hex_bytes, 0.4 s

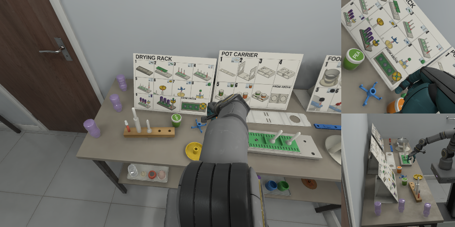R 165 517 405, 0 100 0, -4 0 100, 25, tips 13 13 104, 13 66 105, 5 37 62. Base. Head 5 50. Camera 679, 0 77 64, 100 0 0

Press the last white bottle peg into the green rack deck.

C1C8AD8138007FD701B09800800800800800800800800800800800800800800
